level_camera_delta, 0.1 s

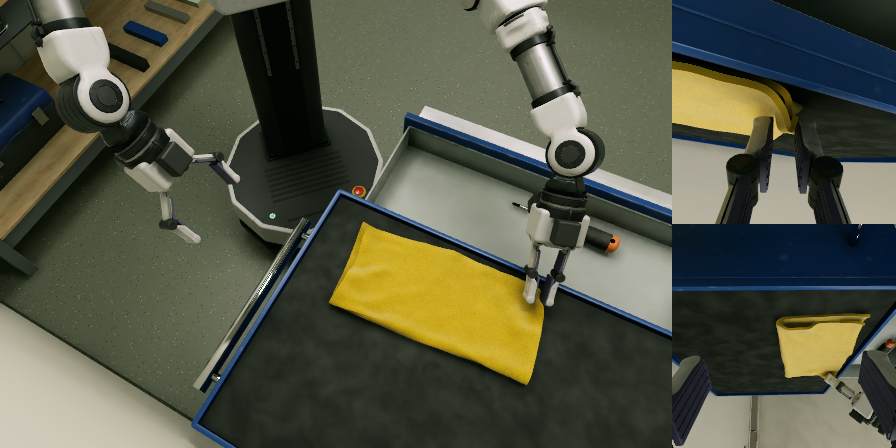R -210 649 384, 51 83 -24, 43 0 90, 96. L 274 771 293, -17 69 -71, 99 9 -14, 15. Camera 1766, -5 88 48, 100 5 0

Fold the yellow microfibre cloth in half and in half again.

R500500500 L500495499500500500500
